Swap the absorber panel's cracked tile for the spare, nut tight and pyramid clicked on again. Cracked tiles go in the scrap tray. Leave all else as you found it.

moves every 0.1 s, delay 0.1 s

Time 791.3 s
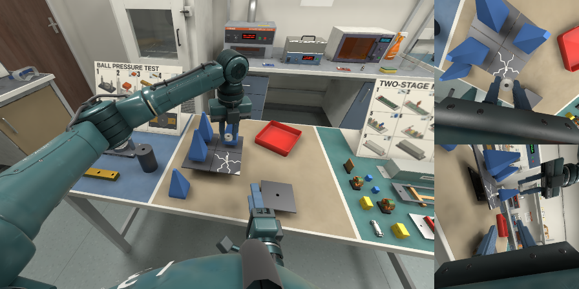C542 R520606318500506600501400506038e585616226 L506593355499600502599500515027e441556321

R482506515
R485509517
R487510518
R489512520
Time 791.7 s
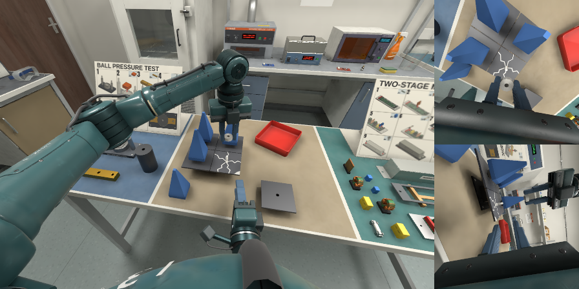C542 R512608325501507600500400507028e577618232 L506593355499600502599500515027e441556321

R491513521
R493512519
R494510516
R495508512
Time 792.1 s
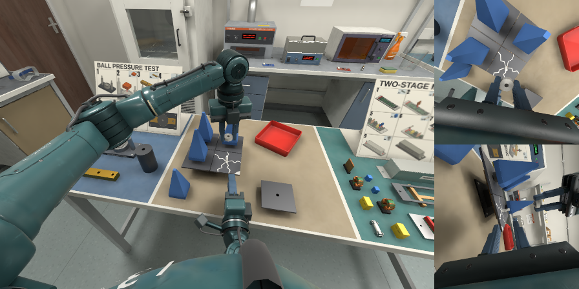C542 R508614334501507600500400507028e571619237 L506593355499600502599500515027e441556321

R496506508
R498503504
hold
hold
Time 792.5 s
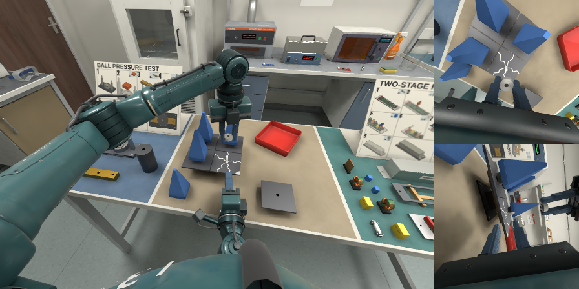C542 R509612337501507600500400507028e571614239 L509589354500600502599500515027e444551321

hold
R500500501
R500501502
R499502504
R499502505500499500500
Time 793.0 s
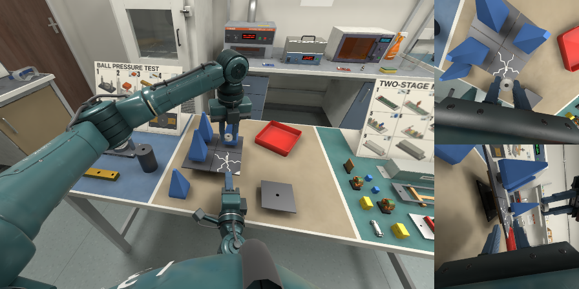C542 R506617338500507600500400507028e569619240 L506593355500600502599500515027e441556321

R500502505
R500502505
R499501506
R500501506
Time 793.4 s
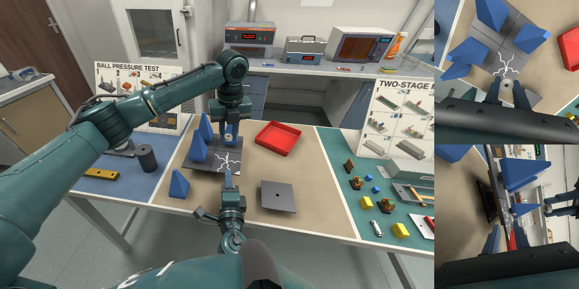C542 R506617340500507600500400507028e568618242 L506593355500600502599500515027e441556321

R500501506
R500500506
R500500505
R500501505499500500500
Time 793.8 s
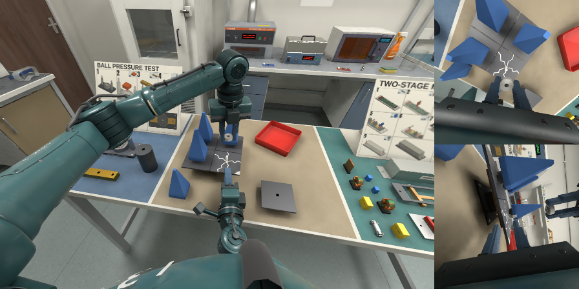C542 R506617343500507600500400507028e568618243 L506593355500600502599500515027e441556321

R500501506
R500500506
R500499505
R500499505
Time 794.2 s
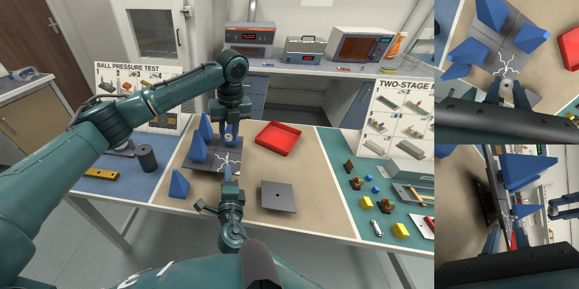C542 R506618346500508600500400508028e567618245 L506593355500600502599500515027e441556321

R500500506
R500501505
R500501504
hold
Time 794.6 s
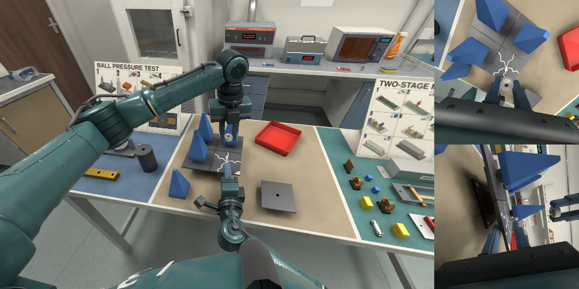C542 R506618348500508600500400508028e566617246 L506593355500600502599500515027e441556321

R500500501
hold
hold
R500500500500500500472
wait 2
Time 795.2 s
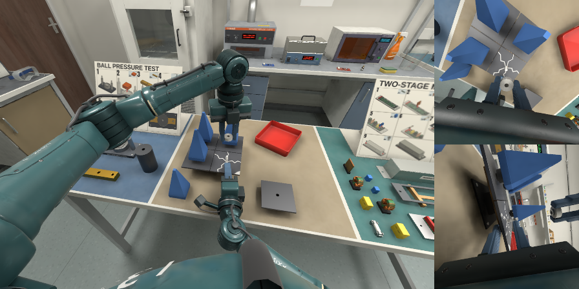C542 R506618348500508600500400508026e566617247 L506593355500600502599500515027e441556321

hold
hold
hold
hold
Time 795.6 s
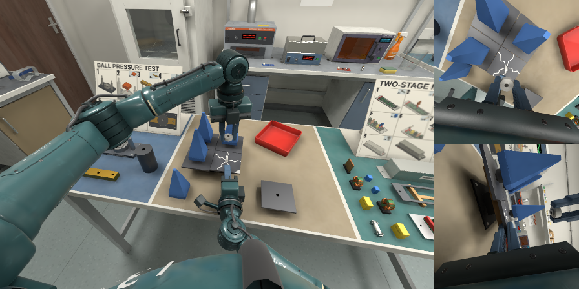C542 R506618348500507600500400507006e566617247 L506593355500600502599500515027e441556321

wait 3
R500500500
R500499500
R500498500
R500496500
R500494500e503499504
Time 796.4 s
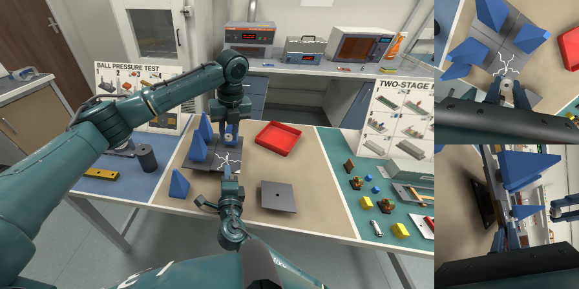C542 R506618348500508600500400508006e566617247 L506593355500600502599500515027e441556321

R500493500
R500493500
R500493500
R499493500
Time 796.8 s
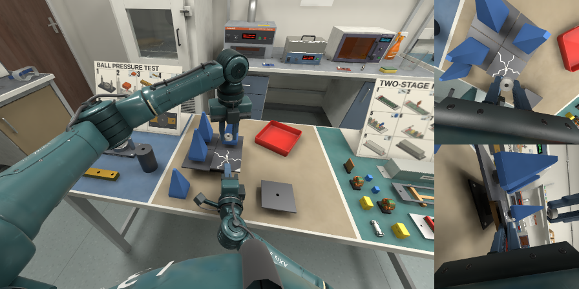C542 R507611350500508600500400508006e569612249 L508589356500600502599500515027e442551323

R499493500
R500493500
R501493500502500500500
R500493500
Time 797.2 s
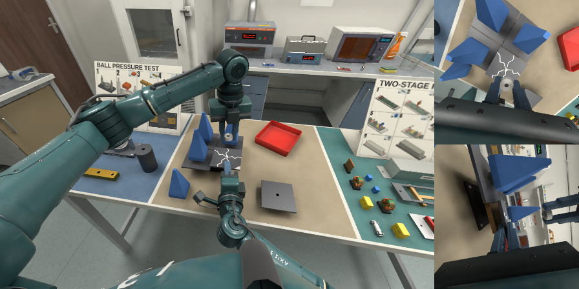C542 R508609348500508600500400508006e569613248 L508590354500600502599500515027e443552321

R500493500
R500494500
R500494500
R500494500
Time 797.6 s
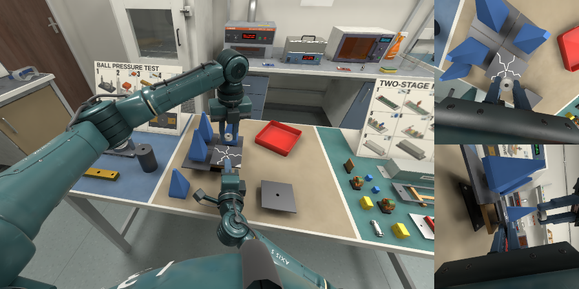C542 R508607348500507600500400507006e569613248 L508590354500600502599500515027e443552321

R500493500
R500494500
R499495500
R499496500
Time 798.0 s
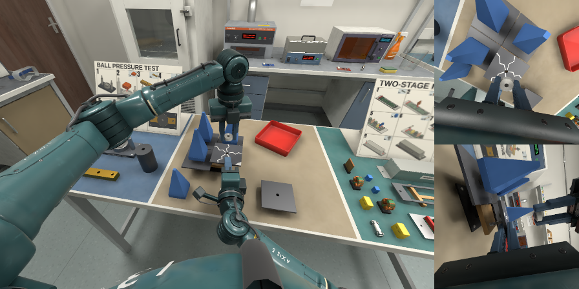C542 R507603350500507600500400507006e569612250 L508589356500600502599500515027e442551323

hold
hold
R501499500
R505499499
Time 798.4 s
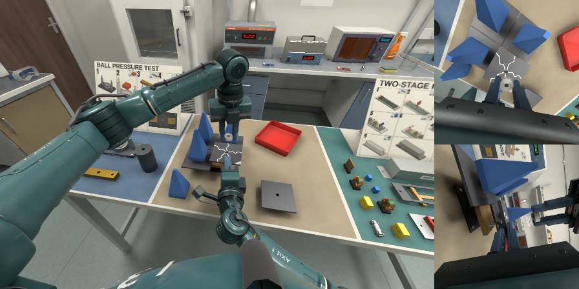C542 R507602350500507600500400507006e568612251 L508589356500600502599500515027e442551323

R511498498
R517498497
R523498496
R528497495
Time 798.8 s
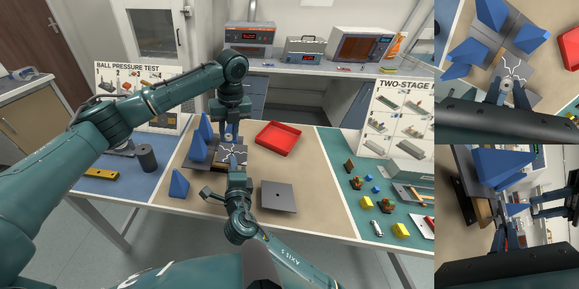C542 R513603347500507600500400507006e573612247 L508590354500600502599500515027e443552321

R531497495
R532496497500500500500
R531496500500501500500e526491495
R529496504499502501500
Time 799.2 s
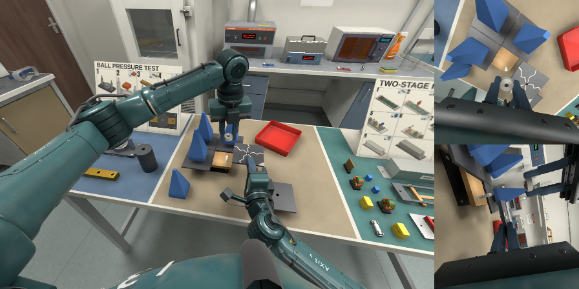C542 R526601347499508600500400508006e584609245 L508589356500600502599500515027e442551323

R528496510497504501500
R525496516496505501500
R524496521495505502500
R522496523494506502500
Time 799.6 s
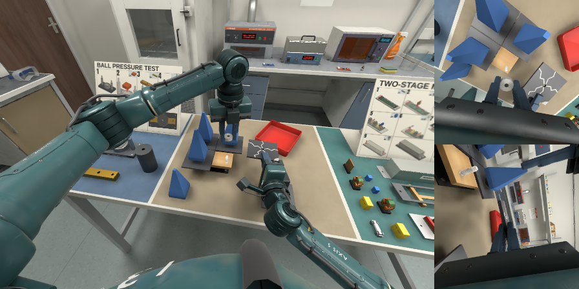C542 R536604351505514599503401513006e589611245 L506593355500600502599500515027e441556321

R521496524494506501500
R521496525494506502500
R521497525494507502500
R520497526494507502500
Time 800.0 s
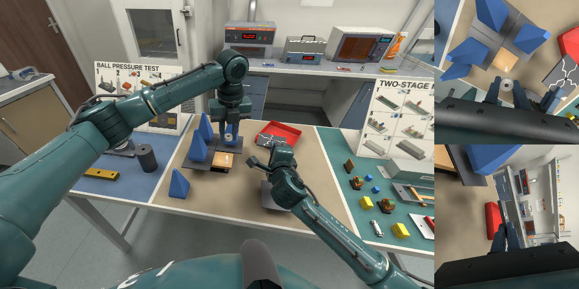C542 R546603362514524596508403523006e589607253 L506593355499600502599500515027e441556321

R518498526494506503500
R517499527493507503500
R515500527493508503500
R514501528493508504500
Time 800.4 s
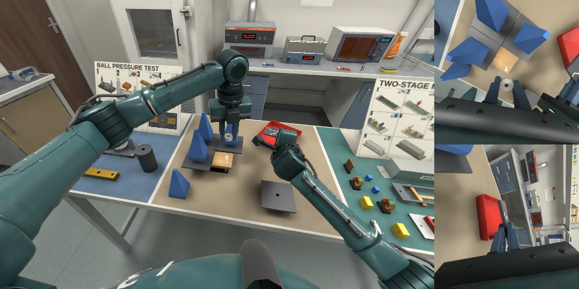C542 R554603374523536591515407533006e586604263 L506593355499600502599500515027e441556321

R513502528494508504500
R512502528494508504500
R512503529493508504500
R512504528493507504500
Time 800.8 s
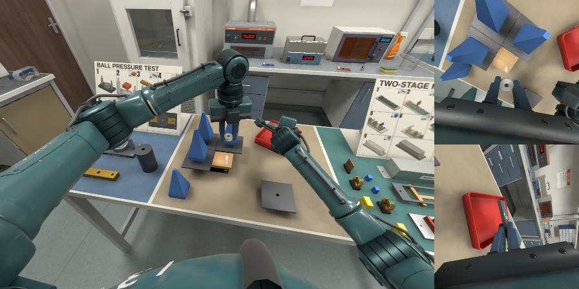C542 R560605387531547583525412540006e579598274 L506593355499600502599500515027e441556321

R511507525494507504500
R510511521496506503500
R508516517497504502500
R506519512
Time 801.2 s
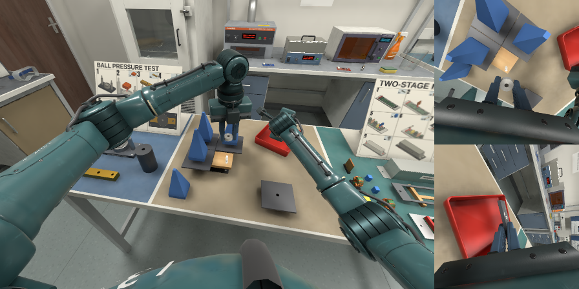C542 R565610398535556575534418546006e571590284 L506593355499600502599500515027e441556321

R504518508500501500500
R503516504
R502511502
R501506500
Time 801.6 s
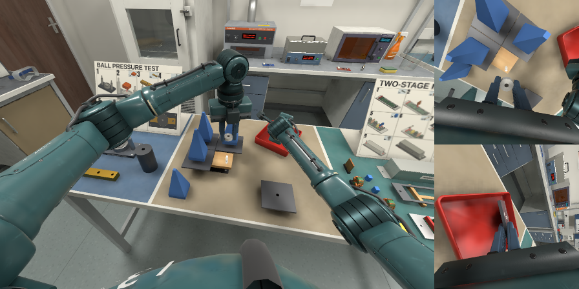C542 R567617401536557574536419546006e567587287 L506593355500600502599500515027e441556321

hold
hold
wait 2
R501500500
R501501500
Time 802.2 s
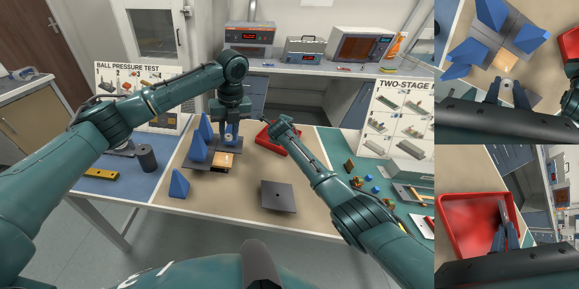C542 R567619401536557574535419546006e567588287 L506593355500600502599500515027e441556321

R500501500
hold
R499501500
R500501500
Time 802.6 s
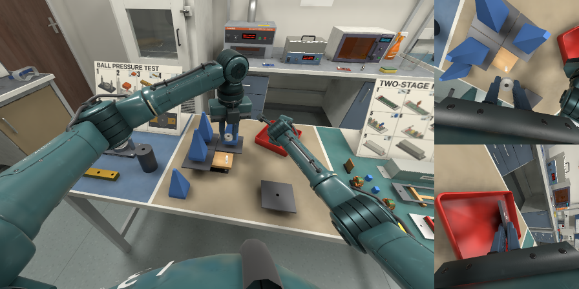C542 R567619401536557574535419546006e567588287 L506593355500600502599500515027e441556321

R500501500
R500501499
R500501499500500500500
R500502500
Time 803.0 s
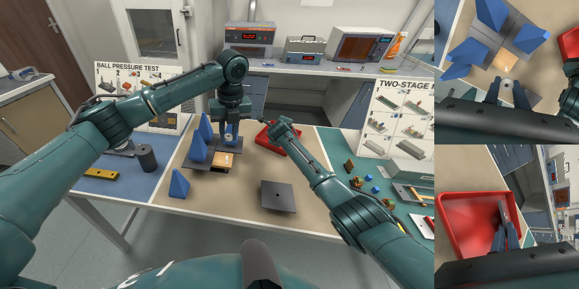C542 R567620401536557574535418546006e567588287 L506593355500600502599500515027e441556321

R500499500500500500500
hold
hold
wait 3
R500500500500500500540
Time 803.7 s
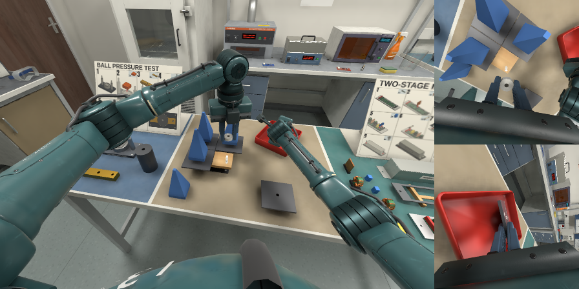C542 R567620401536557574535418546006e567588287 L506593355500600502599500515027e441556321

R500500500499500500540
R500500500499500500540
R500500500500500500540
R500500500501500500535
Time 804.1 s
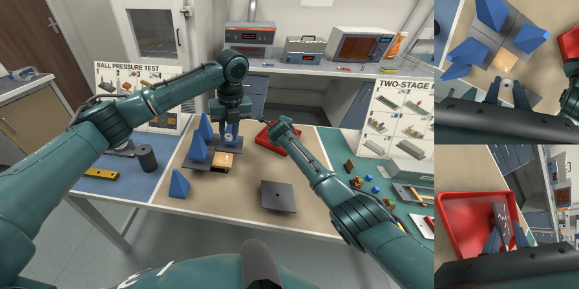C542 R567620401536558573535419547032e567588287 L506593355500600502599500515027e441556321

hold
R500499499500500500500
hold
R500500500
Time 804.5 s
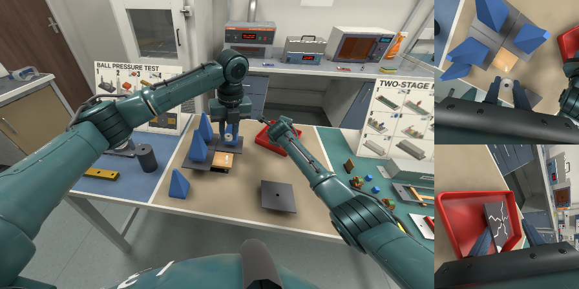C542 R567620401536557574535419546062e567588287 L506593355500600502599500515027e441556321

R499500499
R497500498
R497501496
R496501495
R496499494
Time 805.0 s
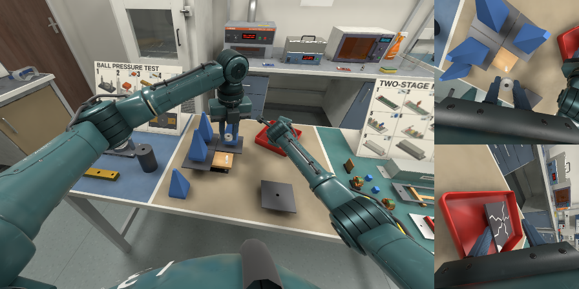C542 R566620400536557574535419546062e567589286 L506593355500600502599500515027e441556321

R496498495
R496497495
R495496494
R495493493
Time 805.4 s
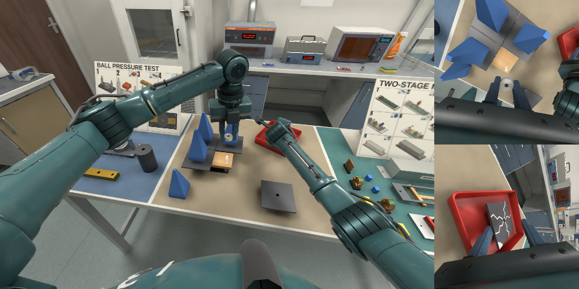C542 R565620398536557574535419546062e568591284 L506593355500600502599500515027e441556321

R494490492
R493487491
R493483490
R493481490
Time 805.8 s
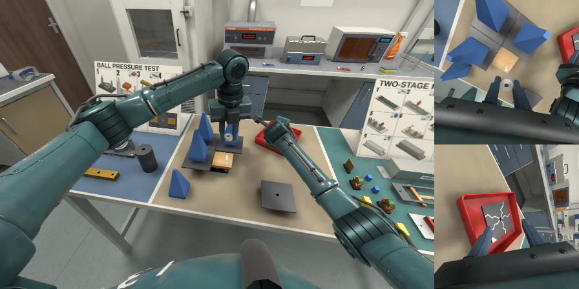C542 R562615395536557574535419546062e569592283 L506593355500600502599500515027e441556321

R492480490
R494486493
hold
hold
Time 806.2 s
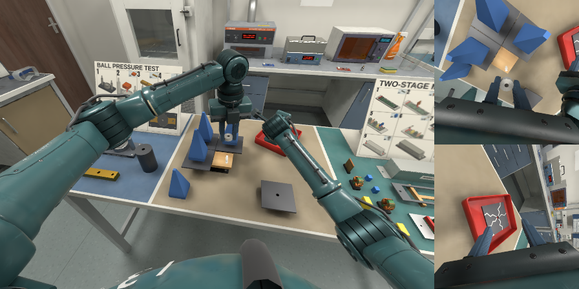C542 R559608391536557574535419546062e570593282 L506593355500600502599500515027e441556322

hold
R499499500
R499499499500500500497
R499499495501498499500
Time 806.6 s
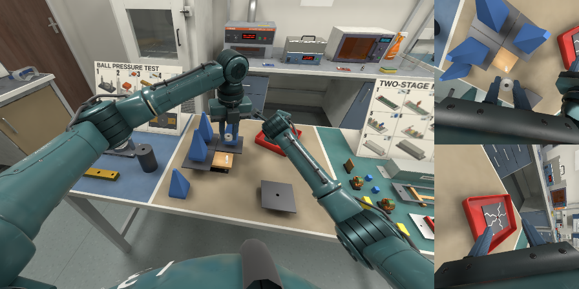C542 R559607390536557574535419546061e570593282 L506593355500600502599500515027e441556321

R498500490503496499495
R497499484505495498500
R497498479506493497493
R495498475507491497500
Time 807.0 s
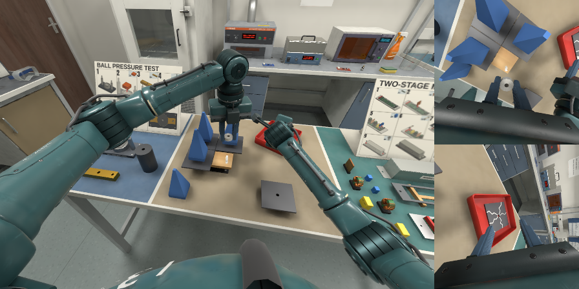C542 R557607385533552579530415544050e573597278 L506593355500600502599500515027e441556321

R494497472508491496493
R494497470509491496500
R493498470509490496493
R493498470508490496500
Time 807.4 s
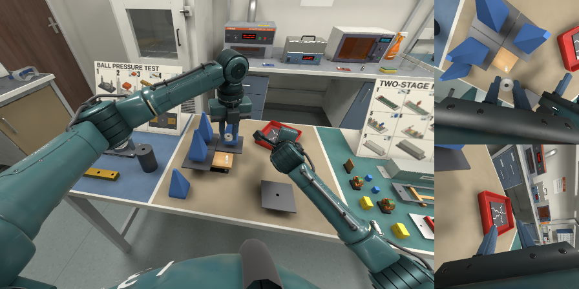C542 R558601371524540588520409536036e585599264 L509589354500600502599500515027e444551321

R494498470508490496493
R494498470509490496500
R493498471509490497493
R493498471508491497500
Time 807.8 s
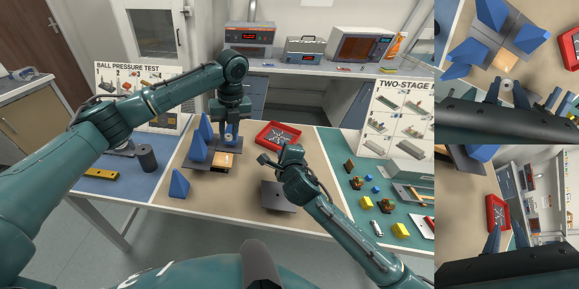C542 R552604359511527596509404526022e592607251 L506593355500600502599500515027e441556321

R494498470507492497500
R495499469507494497500
R495501469506496498500e511498472
R495502469504498499500e508499473
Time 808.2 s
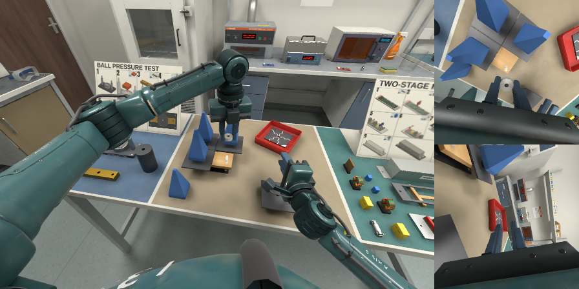C542 R549604345502517599503401517019e599607237 L506593355500600502599500515027e441556321

R496502470504499499497
R496502470504500499497
R496502469504500499500
R496502469503500499500
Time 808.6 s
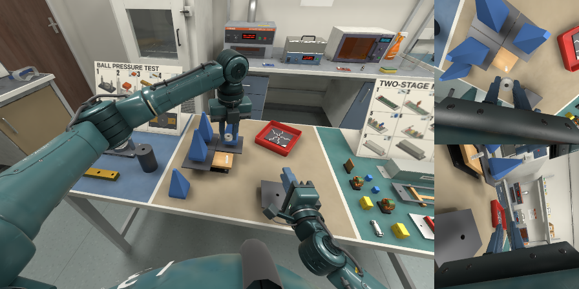C542 R547604331500511599501401511016e601607225 L506593355500600502599500515027e441556321

R496503469503500499500
R496504470504500499500
R496506472504500500500
R496511476
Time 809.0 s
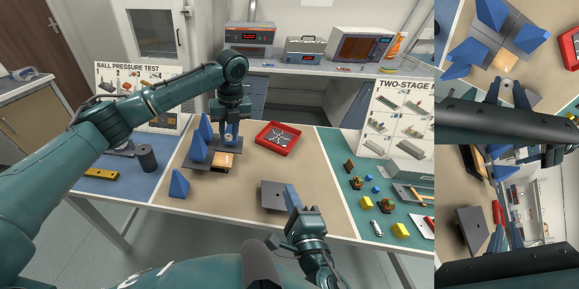C542 R545606318500506600500400506016e601605212 L506593355500600502599500515027e441556322

R497516481501500500500e500496486
R498523487501500499500e499498491
R499527492e496501494
R499527496e495503497
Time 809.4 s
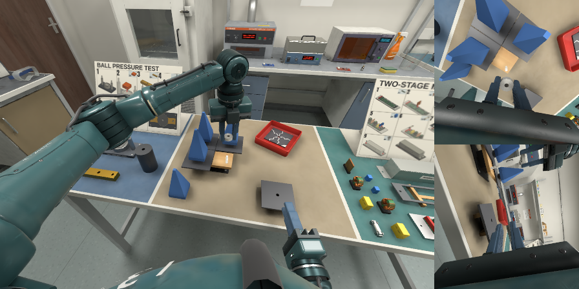C542 R544614310500504600499400504016e600604205 L506593355500600502599500515027e441556322

R499523499e496503500
R500517500
R500511501
R500505501
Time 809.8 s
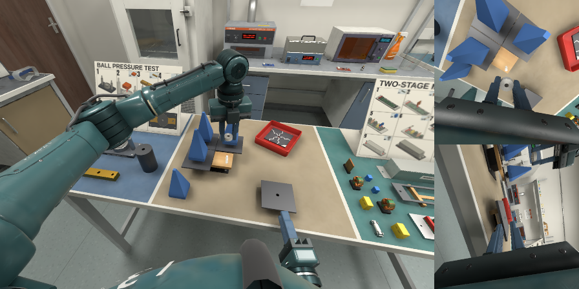C542 R544623309500504600499400504016e599605204 L506593355500600502599500515027e441556321

hold
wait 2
R500501501
R501502502
R501502504
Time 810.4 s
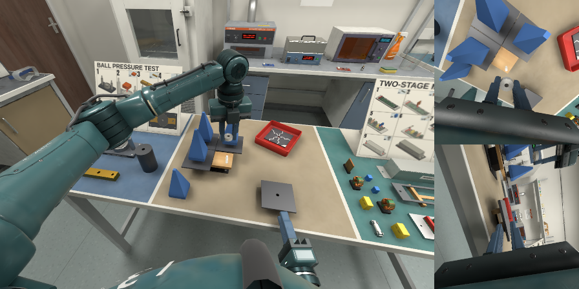C542 R544624310500504600499400504016e598605205 L506593355500600502599500515027e441556321

R501501505500500501500
R501501505
R501501505
R501500505
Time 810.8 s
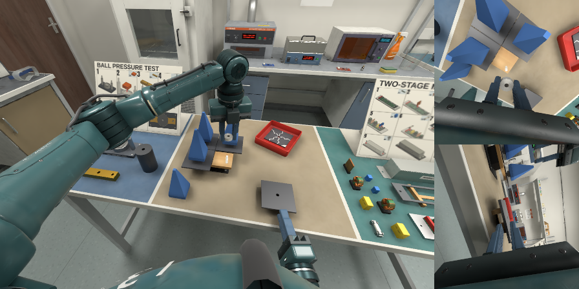C542 R544625312500504600500400504016e598606206 L506593355500600502599500515027e441556321

R501500506
R501500506
R500500505
R500500505
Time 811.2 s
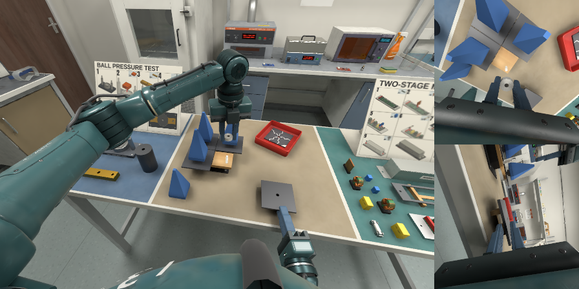C542 R544625315500504600500400504016e598607207 L506593355500600502599500515027e441556321

R501500506
R501499506
R500499506
R500500505
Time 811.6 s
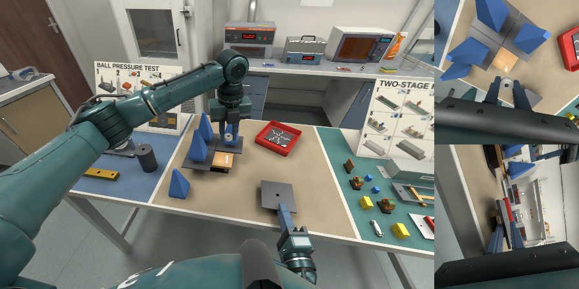C542 R545624317500504600500400504016e597607209 L506593355500600502599500515027e441556321

R500501504
R500501503
R500500502
hold
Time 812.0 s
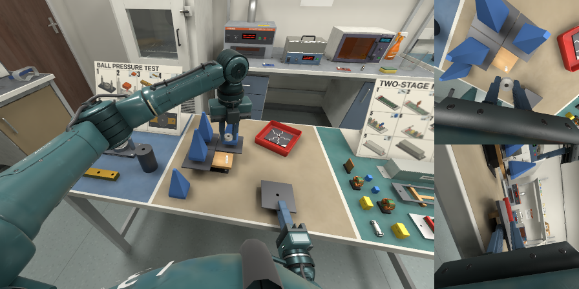C542 R545625319500504600500400504016e596608210 L506593355500600502599500515027e441556321

hold
R500500500500500500494
hold
R500500500500500500494
R500500500500500500497
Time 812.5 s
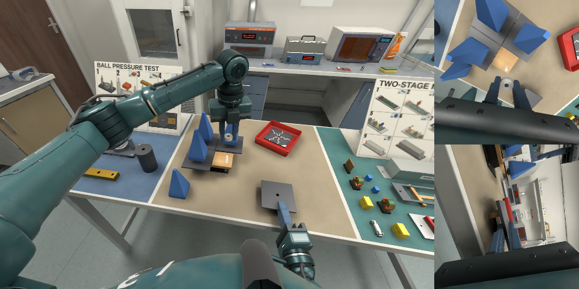C542 R545625319500504600500400504009e596608210 L506593355500600502599500515027e441556321

hold
R500499500500500500497
hold
hold
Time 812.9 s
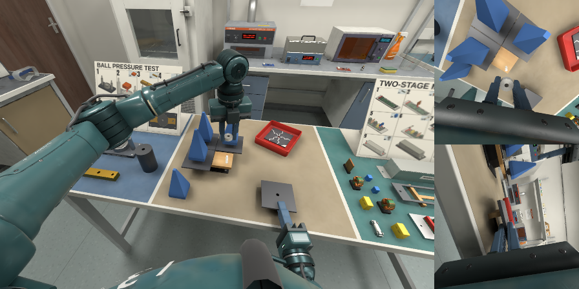C542 R545625319500504600500400504006e596608210 L506593355500600502599500515027e441556321

R500500500501500500504
hold
hold
R500499500
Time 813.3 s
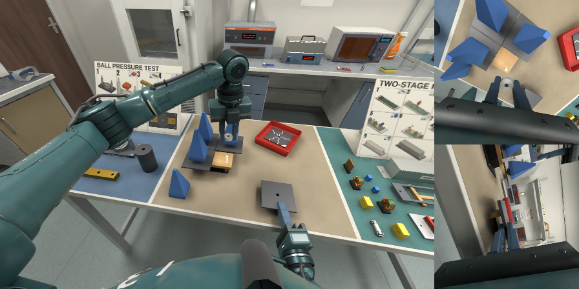C542 R545625319500503600500400503006e596608210 L506593355500600502599500515027e441556321

hold
hold
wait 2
R500496500500500500490
R500491500
